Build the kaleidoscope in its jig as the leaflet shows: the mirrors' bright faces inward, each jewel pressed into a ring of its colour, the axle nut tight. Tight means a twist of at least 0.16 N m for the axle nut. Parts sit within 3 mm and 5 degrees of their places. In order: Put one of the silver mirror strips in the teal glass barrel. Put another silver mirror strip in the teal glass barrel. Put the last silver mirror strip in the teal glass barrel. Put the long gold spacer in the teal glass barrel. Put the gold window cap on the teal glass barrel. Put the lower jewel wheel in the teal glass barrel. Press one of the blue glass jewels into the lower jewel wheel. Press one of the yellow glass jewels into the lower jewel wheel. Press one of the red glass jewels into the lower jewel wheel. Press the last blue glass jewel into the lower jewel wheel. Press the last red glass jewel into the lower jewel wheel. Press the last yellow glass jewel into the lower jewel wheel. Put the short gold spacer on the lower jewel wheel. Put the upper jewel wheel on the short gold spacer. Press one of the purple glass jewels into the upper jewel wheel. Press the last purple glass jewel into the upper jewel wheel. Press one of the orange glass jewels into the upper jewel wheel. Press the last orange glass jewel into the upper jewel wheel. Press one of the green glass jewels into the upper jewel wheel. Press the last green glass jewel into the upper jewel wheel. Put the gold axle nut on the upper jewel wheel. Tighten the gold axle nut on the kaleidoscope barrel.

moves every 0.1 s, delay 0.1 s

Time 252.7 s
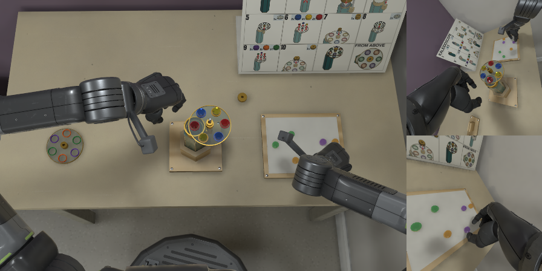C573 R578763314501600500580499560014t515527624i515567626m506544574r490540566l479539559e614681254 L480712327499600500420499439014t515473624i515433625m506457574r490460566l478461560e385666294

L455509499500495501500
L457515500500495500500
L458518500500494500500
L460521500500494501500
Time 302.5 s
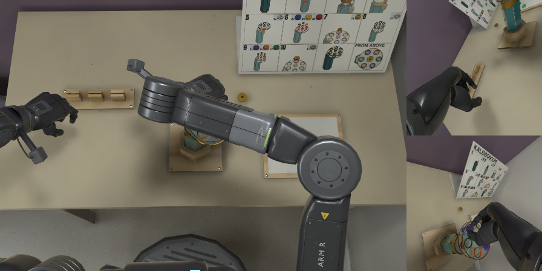C573 R503721336506599492572502569005t516533624i516559626m506545563r490543556l478542550e553665287 L418741330499600499434499425013t515473625i515433625m507456574r490460566l479461560e357699251

hold
hold
Rt501508498i501491497
R500498499t500502499i500497499
R500497499t500499500i500501500
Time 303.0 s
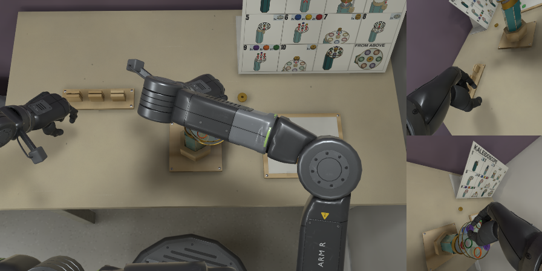C573 R503721336506599492572502569005t516532624i516560626m506545563r490543556l478542550e553665287 L418741330498600499434498425013t515473625i515433625m507456574r490460566l479461560e357699251

R501496500t500499500i500501500
R501490500t501498500i500502500
R502482499t500498500i499502500 L501499499
R507477498500497500500t500495500i499507500m500500502r500499502l500499501
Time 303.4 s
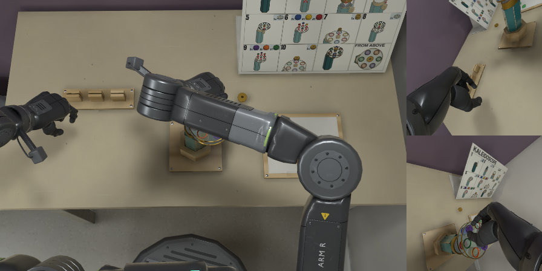C573 R503718336506599492572502569008t516530624i516561626m506545563r490543556l478542550e553664286 L418741330498600499434498425013t515473625i515433625m507456574r490460566l479461560e357699251

R515478498500494500500t500496500m500499505r500498504l500499503
R525486498501490501500t500498500m500498507r500496505l501498506e528486488 L501499499
R533495497501486502500i500501499m500499504r500498506l500499504e538487485
R537500496500485502500m500500502r500500504
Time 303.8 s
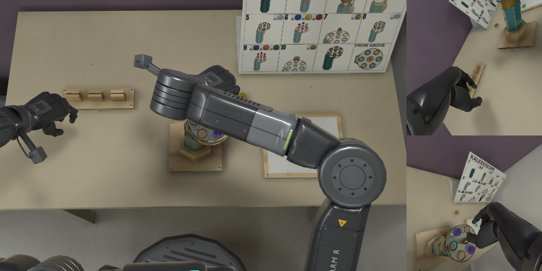C573 R510712336506600493564501577014t515526624i515568626m506544569r490540560l478540555e560659283 L418741330499600499434498425013t515473625i515433625m507456574r490460566l479461560e357699251

R537501496500485502500m500500502r500501503l500500502
R535502497501484501500r500500502
R535502497501484501500m500500502r500500502
R535504497501486501500m500500502r500500502l500500502
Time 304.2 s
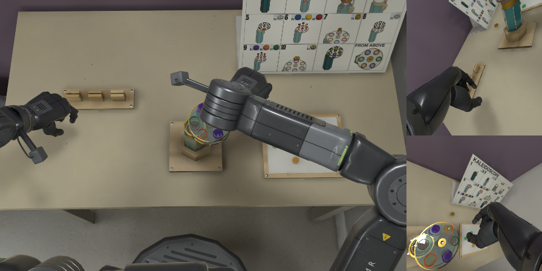C573 R524712335505600495545502589014t515527624i515568625m506543571r490540564l478540557e579659277 L419741330498600499434498425013t515473625i515433625m507456574r490460566l479461560e357698251

R536507496501487501500m500500502
R536512496500489501500m500500502
R536517496500491501500m500500502l501499501
R536521496500492501500
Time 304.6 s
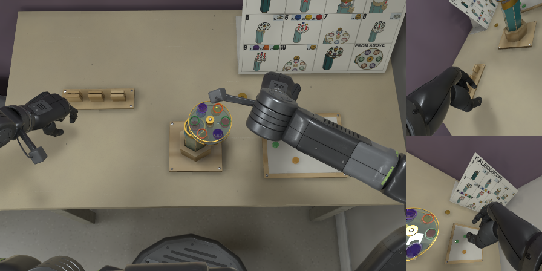C573 R539717334505600496528502596014t515527624i515568625m507543573r490541566l478540559e596664268 L419741330499600499434498425013t515473625i515433625m507456574r490460566l479461560e357698251

R537523496501492501500
R537523496501492501500
R536522496500492501500
R535522496500492501500e522516475
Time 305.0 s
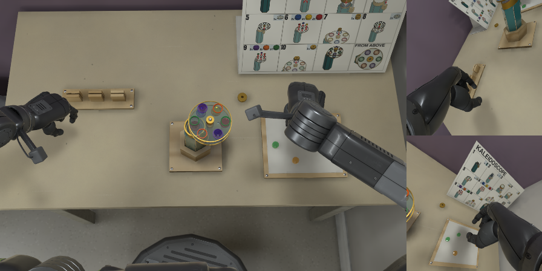C573 R554726333504600498517502599014t515527624i515568625m507543574r490541566l479539559e608672259 L419741330499600499434498425013t515473625i515433625m507456574r490460566l479461560e357698251

R534522497501492501500
R535523496501492501500
R536523496501492501500
R537522496500492501500
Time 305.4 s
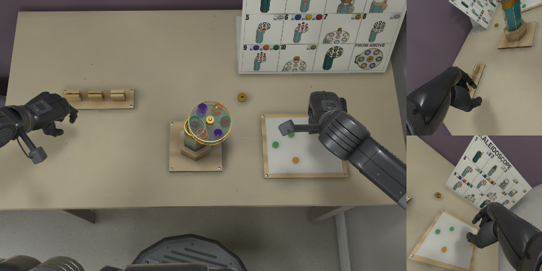C573 R570737332503600499504501600014t515527624i515568625m507543574r490541566l479539559e619682246 L418741330499600499434498425013t515473625i515433625m507456574r490460566l479461560e357698251

R536522496500492501500
R536523496501492501500
R534524496501493501500
R530526497501494500500
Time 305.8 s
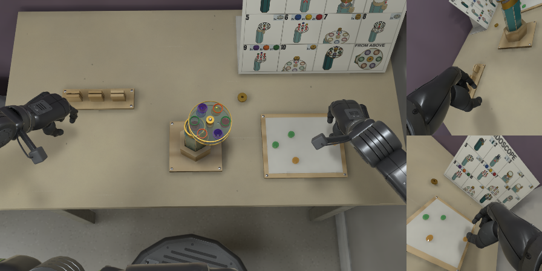C573 R583746331501600499493501600014t515527624i515568625m507543574r490541566l479539559e623687239 L419741330499600499434498425013t515473625i515433625m507456574r490460566l479461560e357698251

R525528498500494500500
R516529498e502508497
R507527499
R501522500
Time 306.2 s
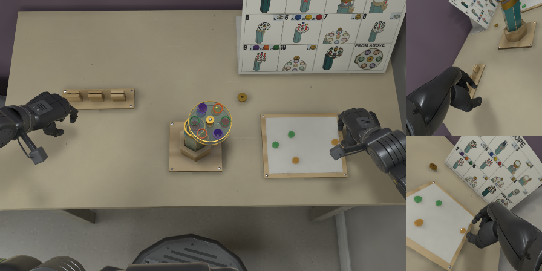C573 R592758330501600499487501599014t515527624i515568625m507543574r490541566l479539559e624691235 L419741330498600499434498425013t515473625i515433625m507456574r490460566l479461560e357699251

R499515500501500500500
R499509499
hold
hold
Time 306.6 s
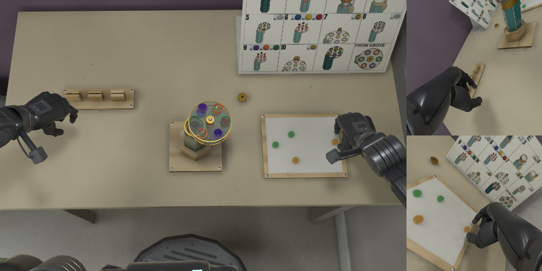C573 R591764331501600500487500599014t515527624i515568625m507543574r490541566l479539559e624694236 L419741330498600499434498425013t515473625i515433625m507456574r490460566l479461560e357700251

hold
hold
hold
R500499500
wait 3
R500501500
R500503500
R499505499
R499505499
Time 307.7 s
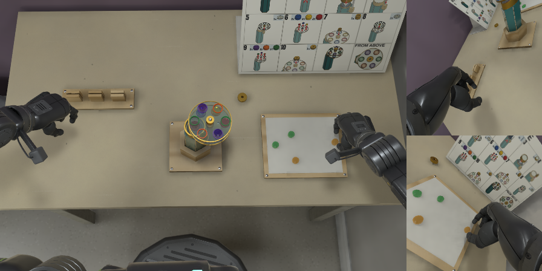C573 R591765331501600500487500599014t515527624i515568625m507543574r490541566l479539559e624694237 L419741330498600499434498425013t515473625i515433625m507456574r490460566l479461560e357700251

R500505499
R500505500
R500505499
hold
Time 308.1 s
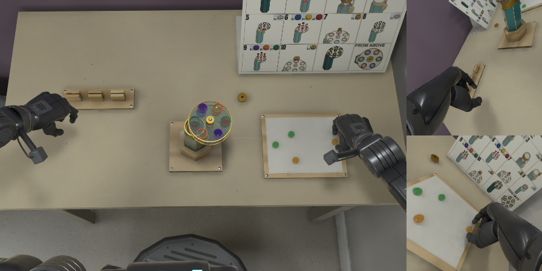C573 R591767331501600500487500599014t515527624i515568625m507543574r490541566l479539559e624695237 L419741330498600499434498425013t515473625i515433625m507456574r490460566l479461560e357700251

R501501499
hold
R501500500
R500500500
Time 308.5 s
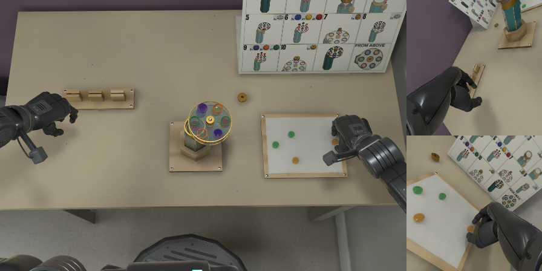C573 R591768331501600500487500599014t515527624i515568625m507543574r490541566l479539559e624695237 L419741330498600499434498425013t515473625i515433625m507456574r490460566l479461560e357700251

R500501499
R500501499
hold
R500501500
hold
R500499499i500500501
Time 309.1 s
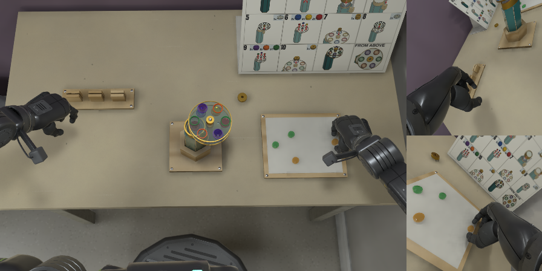C573 R591768331501600500487500599014t515527624i515567625m507543574r490541566l479539559e624696237 L419741330498600499434498425013t515473625i515433625m507456574r490460566l479461560e357700251

hold
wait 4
Rt499501501i500496500
Rt500504501i501493500
Rt500504500
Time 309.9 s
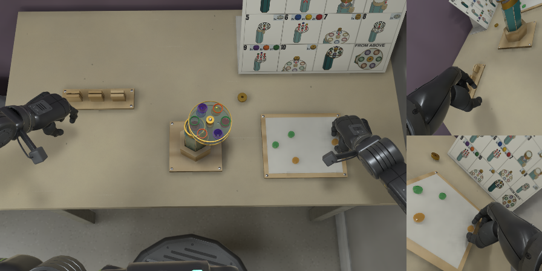C573 R591768331501600500487500599014t515527624i515567626m507543574r490541566l479539559e624695237 L419741330498600499434498425013t515473625i515433625m507456574r490460566l479461560e357700251

Rt500506500i501492500
Rt500506500i501493500
Rt499500500i500495499
Rt500505498i501493497
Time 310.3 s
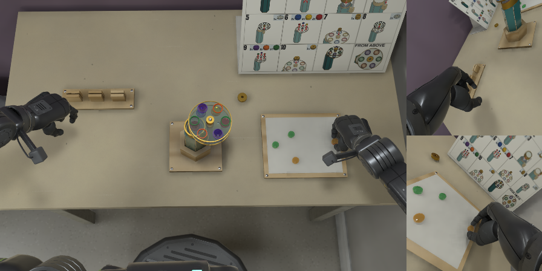C573 R591768331501600500487500599006t515531625i516561627m507543574r490541566l479539559e624695237 L419741330498600499434498425013t515473625i515433625m507456574r490460566l479461560e357700251

Rt501510496i502488495m500500497r500500497l500500498
Rt501515495i502487495
Rm500500497l501500497
Rt501514496m500500497r500500497l501501497
